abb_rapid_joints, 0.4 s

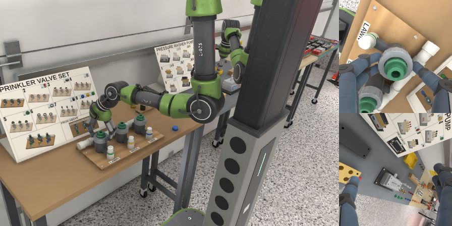R joints 41 -10 125 0 -110 0, 388 -485 261, 53 -46 -71, 53 -47 71, 126, tips 0 -75 146, 12 74 147, -12 74 147. L joints 16 -20 106 -10 -47 -164, 380 322 84, 0 0 -100, 89 47 0, 51, tips 0 36 145, 12 -32 147, -12 -33 147. Torso joints 843. Camera -433 893 792, 55 -67 -50, -73 -67 11
T_ROB_R: MoveAbsJ [40.8,-10.0,125.1,0.2,-110.2,0.3], vmax, fine, tool0;
T_ROB_R: g_MoveTo 126.1;
T_ROB_R: Set_thumb [0.0,-74.9,145.6];
T_ROB_R: Set_index [11.5,73.7,146.7];
T_ROB_R: Set_middle [-11.5,73.7,146.7];
T_ROB_L: MoveAbsJ [16.0,-20.0,105.9,-10.4,-46.8,-163.9], vmax, fine, tool0;
T_ROB_L: g_MoveTo 51.4;
T_ROB_L: Set_thumb [0.0,36.1,145.3];
T_ROB_L: Set_index [11.5,-32.2,146.7];
T_ROB_L: Set_middle [-11.5,-32.6,146.8];
Set_torso [842.8];

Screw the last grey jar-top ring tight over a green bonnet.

T_ROB_R: Set_index [11.5,73.6,146.8];
T_ROB_R: Set_middle [-11.5,73.6,146.8];
T_ROB_L: MoveAbsJ [16.0,-20.0,105.7,-10.4,-46.7,-163.7], vmax, fine, tool0;
T_ROB_L: g_MoveTo 63.1;
T_ROB_L: Set_thumb [0.0,42.9,145.2];
T_ROB_L: Set_index [11.5,-39.5,146.7];
T_ROB_L: Set_middle [-11.5,-40.3,146.8];
